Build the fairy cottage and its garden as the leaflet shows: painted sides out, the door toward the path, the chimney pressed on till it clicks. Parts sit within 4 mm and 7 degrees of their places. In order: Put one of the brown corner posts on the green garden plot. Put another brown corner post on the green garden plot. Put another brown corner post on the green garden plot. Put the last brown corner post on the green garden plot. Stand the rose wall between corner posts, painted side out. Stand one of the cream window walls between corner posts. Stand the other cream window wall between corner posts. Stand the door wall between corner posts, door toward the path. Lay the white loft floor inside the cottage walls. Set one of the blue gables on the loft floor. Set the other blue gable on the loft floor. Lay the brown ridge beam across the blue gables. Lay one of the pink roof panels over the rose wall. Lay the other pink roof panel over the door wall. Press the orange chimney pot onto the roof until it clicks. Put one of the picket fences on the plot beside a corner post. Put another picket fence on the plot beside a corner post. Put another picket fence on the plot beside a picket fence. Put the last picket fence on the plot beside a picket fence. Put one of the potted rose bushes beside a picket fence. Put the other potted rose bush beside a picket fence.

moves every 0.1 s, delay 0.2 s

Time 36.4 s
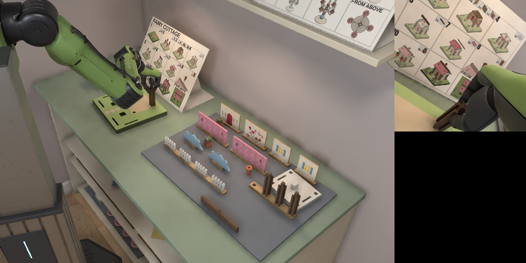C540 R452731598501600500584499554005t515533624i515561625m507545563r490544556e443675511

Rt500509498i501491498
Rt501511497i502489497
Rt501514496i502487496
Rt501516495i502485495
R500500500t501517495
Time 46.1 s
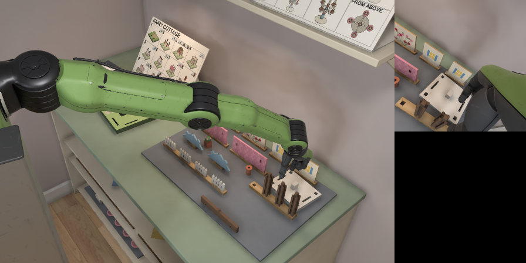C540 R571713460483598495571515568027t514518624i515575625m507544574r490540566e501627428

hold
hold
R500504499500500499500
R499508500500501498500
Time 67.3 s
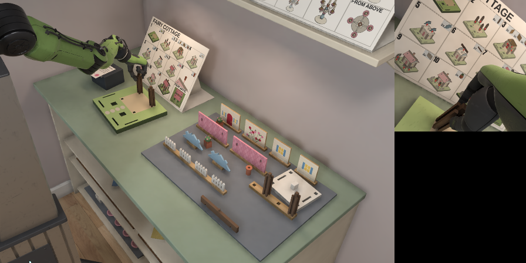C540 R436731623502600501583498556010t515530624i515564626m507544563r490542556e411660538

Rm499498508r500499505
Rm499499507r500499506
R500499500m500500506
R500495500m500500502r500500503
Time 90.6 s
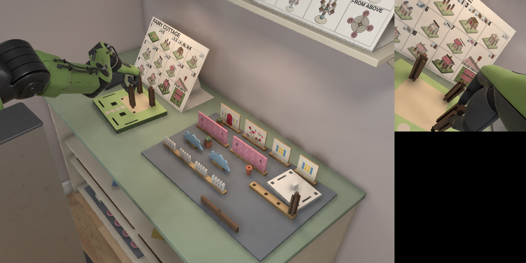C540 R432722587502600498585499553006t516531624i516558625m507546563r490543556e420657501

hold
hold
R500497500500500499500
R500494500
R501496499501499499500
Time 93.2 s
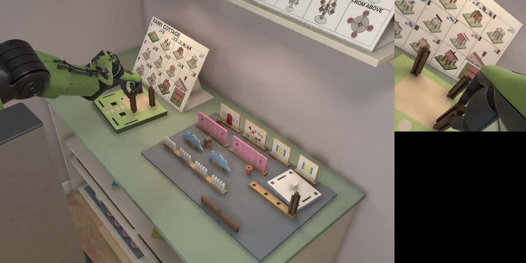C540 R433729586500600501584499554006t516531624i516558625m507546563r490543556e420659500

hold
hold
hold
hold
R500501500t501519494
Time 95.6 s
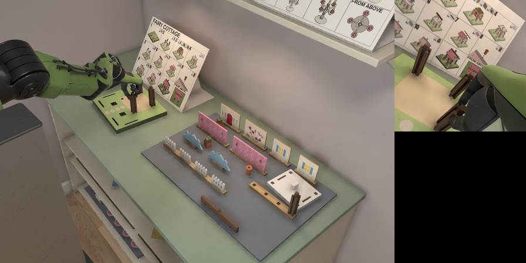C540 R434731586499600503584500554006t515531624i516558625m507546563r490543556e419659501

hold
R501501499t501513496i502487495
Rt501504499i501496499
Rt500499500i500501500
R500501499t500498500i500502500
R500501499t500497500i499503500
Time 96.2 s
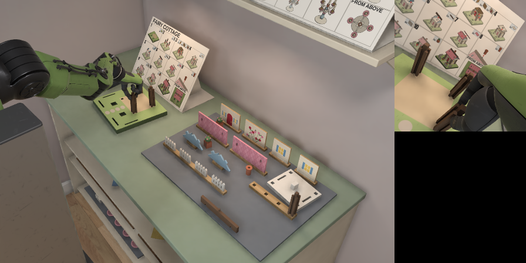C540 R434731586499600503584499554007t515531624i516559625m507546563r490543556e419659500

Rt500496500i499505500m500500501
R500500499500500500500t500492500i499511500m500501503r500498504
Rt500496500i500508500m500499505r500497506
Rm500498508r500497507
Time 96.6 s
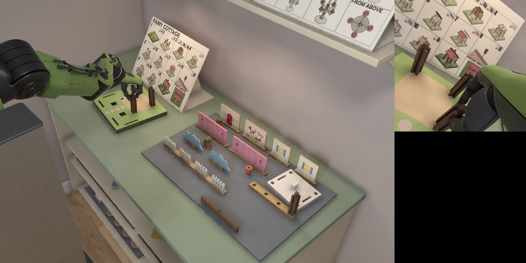C540 R434731586499600502584499554012t515527624i515563626m507546563r490543556e419659500

Rm500499505r500499506
R500498500
R500494500500500499500m500500502
R500489500499501498500r500500501
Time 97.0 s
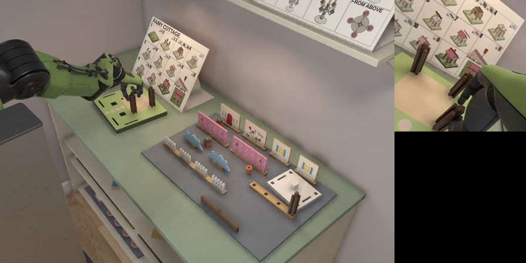C540 R434731586499600502584499554020t515523624i515571626m507544571r490540564e419659500

R500486500499501498500
R499483500500501498500t500496500i500505500m499500502
R499481500500500497500
R500479501499499497500
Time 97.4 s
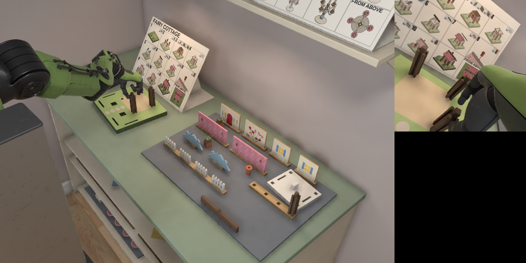C540 R434727586501600502585498553020t515523624i515571626m507544572r490540566e421659500

R501480502497496496500
R501481502495493495500
R502480503493490494500
R503479504492488493500
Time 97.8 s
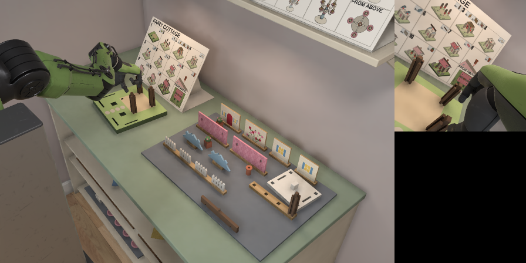C540 R434719586506600500583495555026t515519624i515576626m506544574r490540566e424659500

R504480504492486493500
R504484503492485493500
R504491503492484493500
R505498504493483493500
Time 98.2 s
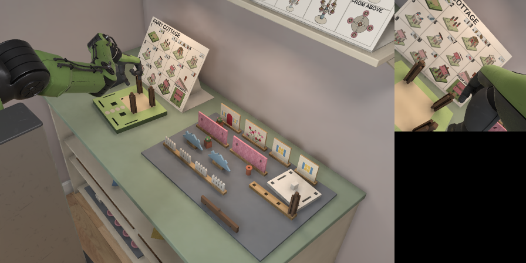C540 R436711587516598491572494569026t515519624i515576626m506544574r490540566e425656501

R505504504494483493500
R505508503495484494500
R504509502496486495500
R503508502497488496500
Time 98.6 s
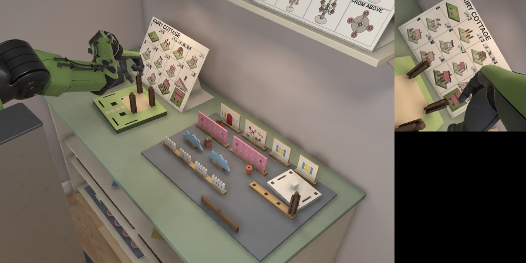C540 R439709589529595487553496585026t515519624i515576626m506544574r490540566e426655501

R502507501497491497500
R502505500498495498500
hold
R500500500500499500500
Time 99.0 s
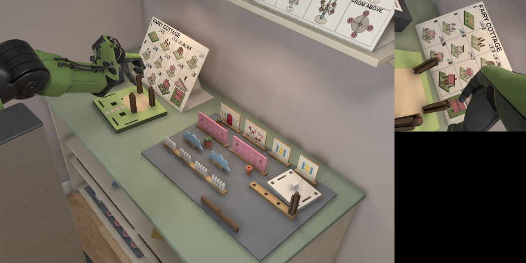C540 R441712590538592487537498593026t515519624i515576626m506544574r490540566e427656501

hold
hold
B499500499
B494500495
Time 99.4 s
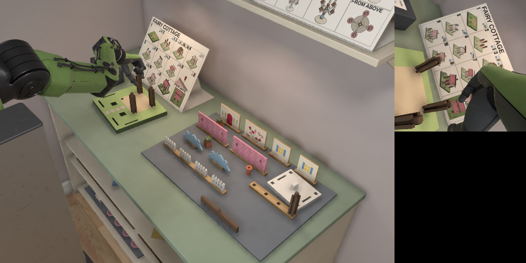C540 R441713590539591487535498594026t515519624i515576626m506544574r490540566e427656500

B485500487
B474501478
R504498497 B464501469
R505498497 B455501463
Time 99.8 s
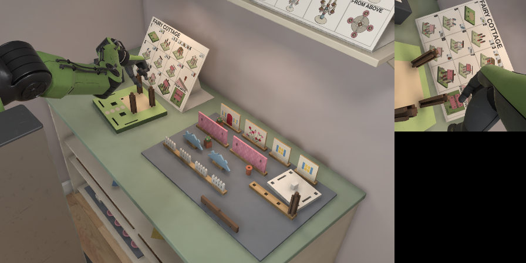C540 R447713586539591486537498593026t515519624i515576626m506544574r490540566e430656498

B447502457
B440503450
R501499498500500500500 B436503446
B432503445
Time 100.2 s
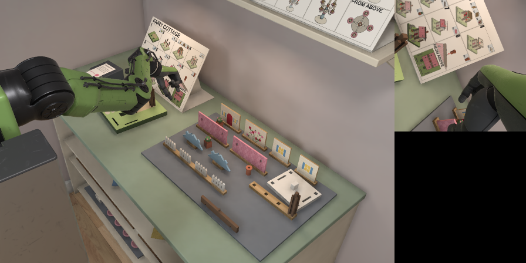C540 R483713562537591482548498588026t515519624i515576626m506544574r490540566e453656479

B431504443
B431504443
B433504445
B436503449
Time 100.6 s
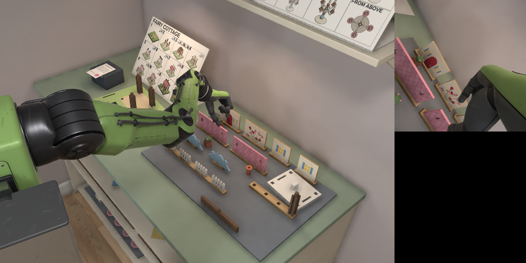C540 R529713519533591476562498579026t515519624i515576626m506544574r490540566e484656444

B441503453
B447502458
B455502463
R498500501 B465501471
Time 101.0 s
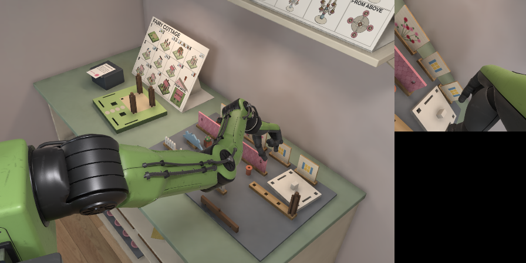C540 R563713476529591471573498568026t515519624i515576626m506544574r490540566e508656407

B474501479
B484501488
R498500503
hold
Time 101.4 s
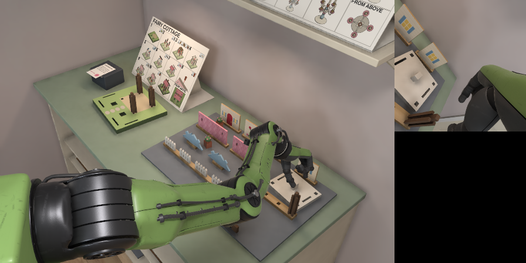C540 R578713450527591469578498562026t515519624i515576626m506544574r490540566e519656383

hold
hold
hold
hold
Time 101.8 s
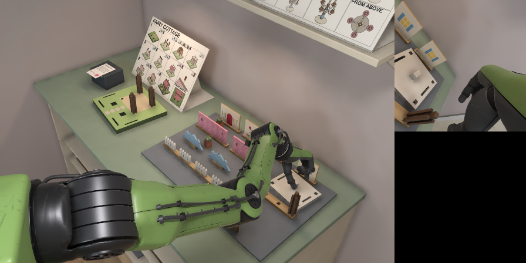C540 R578713451527591469578498562026t515519624i515576626m506544574r490540566e520656381

hold
hold
R498506502500499501500
R498512502501499502500
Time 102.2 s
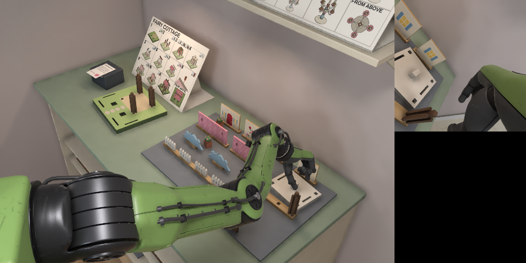C540 R579713450527591469578498562026t515519624i515576626m506544574r490540566e520656381

R498515500501499502500
R499513500501499501500
R499508500
R500503500501500500500
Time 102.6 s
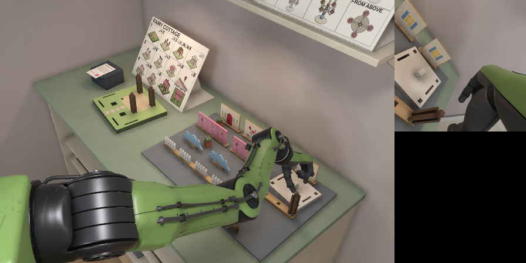C540 R578718450525592470577499563026t515519624i515576626m506544574r490540566e519657382

hold
hold
hold
R500504501500499501500
R500508502501499501500
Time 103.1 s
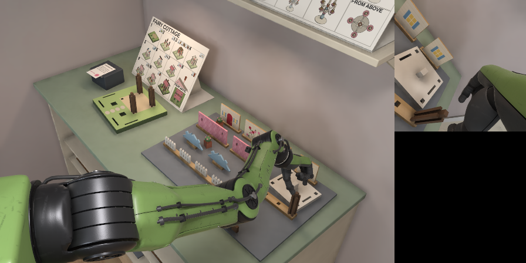C540 R578719450525592471577499564026t515519624i515576626m506544574r490540566e519657382

R499510501501499501500
R500511500501499501500
R500511500501499501500
R500510500501499501500
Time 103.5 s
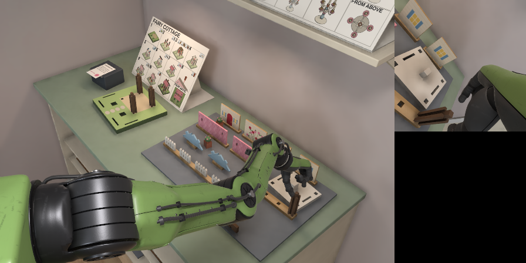C540 R578723451524593472576499565026t515519624i515576626m506544574r490540566e518657383

R500509500501499501500
R500508500501499501500
R500508500501499501500
R500508500501499501500
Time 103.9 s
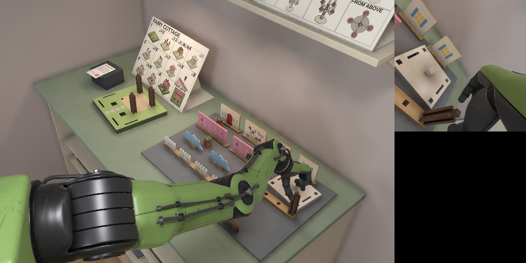C540 R578727451523594474575500566026t515519624i515576626m506544574r490540566e516657385

R500507500501499501500
R500506500501499501500
hold
R500501500
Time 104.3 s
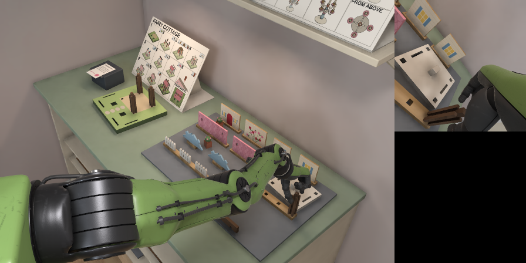C540 R578730451522594476574500567026t515519624i515576626m506544574r490540566e515656387

hold
Rt500506500i499494500
hold
Rt500505500i500493500
Rt500504500i500493499
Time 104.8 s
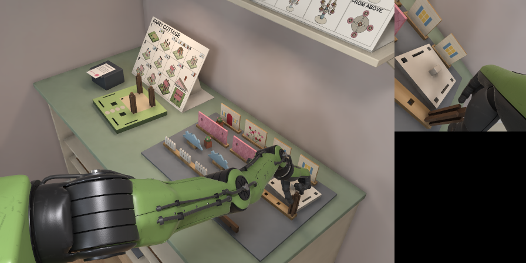C540 R578731451522595476574500567022t515522624i515573626m506544574r490540566e515655388

Rt500504500i500493499
Rt500504500i500494500
Rt500504500i500496500
Rt500504500i500495500
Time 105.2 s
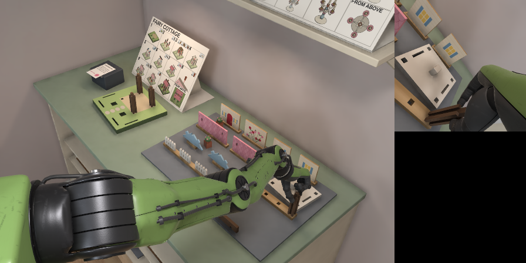C540 R578731451522595476574500567012t515527624i515565625m506544574r490540566e515655388

Rt500504500i501495500
Rt500501500i500499500
Rt501508497i501492497m500500499r500500499
Rt501516495i502485494m500500497r500500497
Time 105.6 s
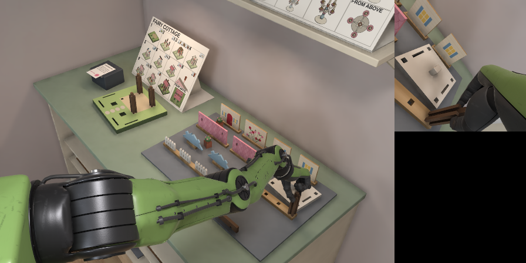C540 R578731451522595476574500567008t515530625i516561626m506544574r490540566e515655388

Rt502520493i503481492
Ri503483493m500500497r500500497
Ri503483493m500500497r500500497
Rm500500497
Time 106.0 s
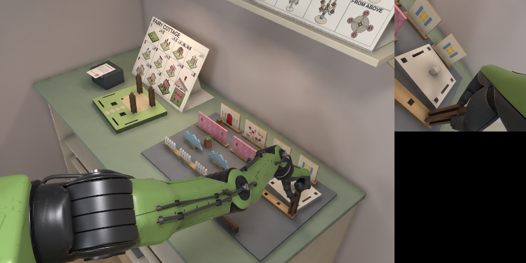C540 R578731451522595476574500567005t515532624i516559625m506544572r490540563e515655388

Rm500500497r500500497
hold
Rm500500497r500501497
R499498500
R499496500m500500497r500501498
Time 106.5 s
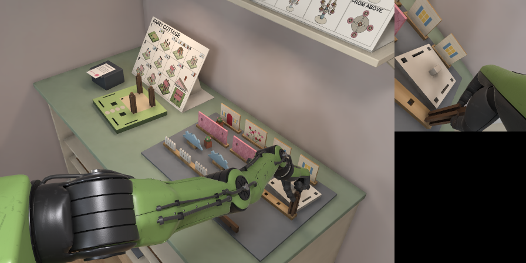C540 R578731451522595476574500567005t515532624i516559625m506545567r490540559e515655388

R500495501499501500500e501500498
R499494501499501499500m500500497r500501499e502502498
R499492501
R499488501499501499500
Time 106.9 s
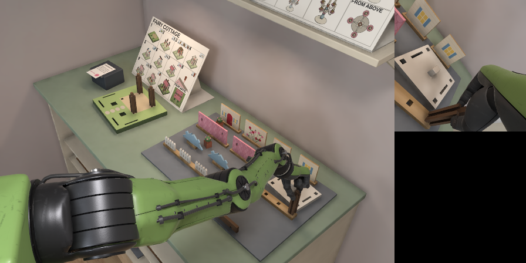C540 R578729451522594475575500567005t515532624i516559625m506545564r490541556e515655388

R498487501498501499500
R498484501498501498500
R498484501
R498487501499501499500
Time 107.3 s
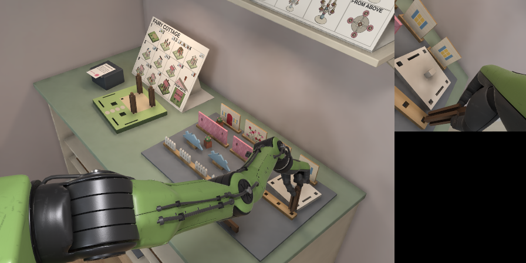C540 R578724452523593473575500566005t515532624i516559625m506545562r490542556e516656386

R499491501
hold
hold
hold
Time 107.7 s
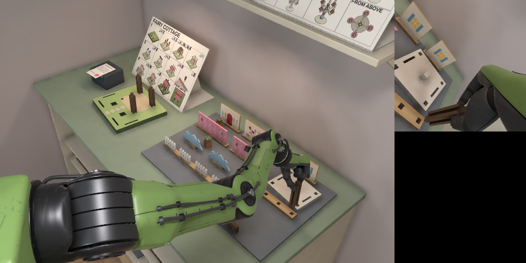C540 R577720452524593472576500565005t515532624i516559625m506545562r490542556e517656384

R499498498500502500500
R498495496500505501500
R498492493499508501500
R497489491499511501500
R495487488499515501500
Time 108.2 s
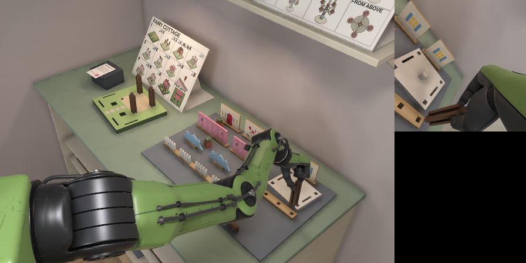C540 R577719451523593471578500562005t515532624i516559625m506545562r490542556e518656384

R494485486500517501500
R493484485500517501500
R492483485499517500500
R491482485499517500500
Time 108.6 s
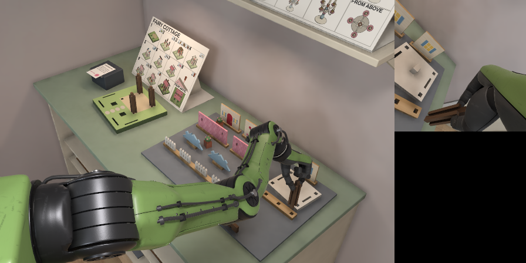C540 R575714447515593466589502545005t515532624i516559625m506545562r490542556e519656383

R491481484499518499500
R491482484499517498500
R491483485499516498500
R492485487499514498500
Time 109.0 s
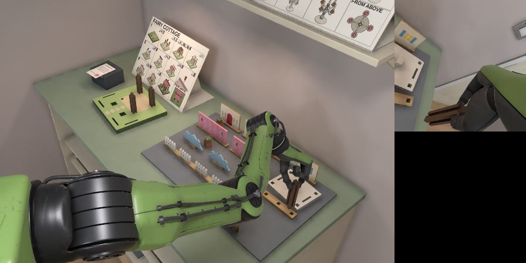C540 R571706440507593463598502521005t515532624i516559625m506545562r490542556e521655382

R493488489499511499500
R494491491499508499500
R496493494499505499500t503519494r500501500
hold
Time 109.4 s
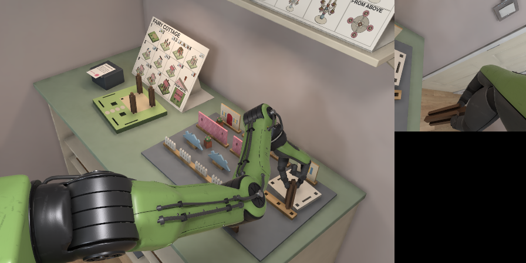C540 R567700435501592462600499501005t515532624i516559625m506545562r490542556e522654381

R499499499500501500500
hold
hold
hold
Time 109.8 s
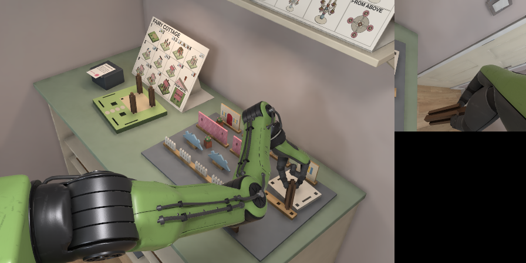C540 R566698433500592461600498496005t515532624i516559625m506545562r490543556e522654381

hold
hold
R500500499
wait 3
B501500501
B507500504
B515500508
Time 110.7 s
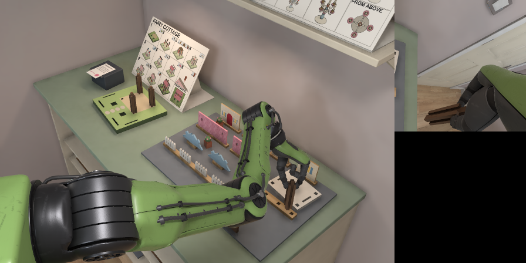C540 R566698433500592461600498496005t516532624i516559625m506545562r490543556e522654381

B523500509
B530500509
B537500511
B544500515
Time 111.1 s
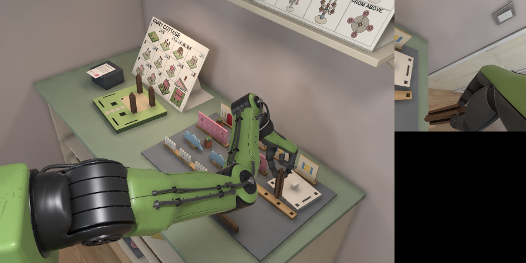C540 R559698446502592462600498500005t516532624i516559625m506545562r490543556e518654390

B550500520
R498500502 B556500525
B561500529
R498500501 B565500532
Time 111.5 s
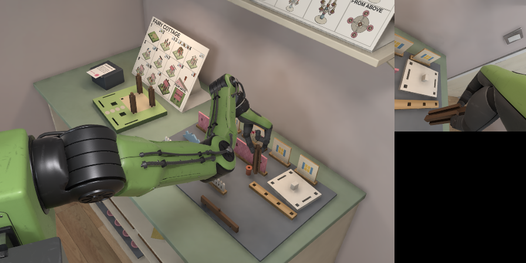C540 R545698473505592462600498507005t516532624i516559625m506545562r490543556e508654413

B568501535
B571501539
B573501540
B573501541
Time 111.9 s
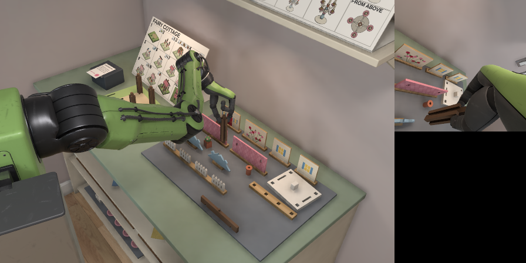C540 R519699512508592462598498517005t516532624i516559625m506545562r490543556e490654446

B573502543
R499499500 B572502542
B570502540
R499499499 B567502538
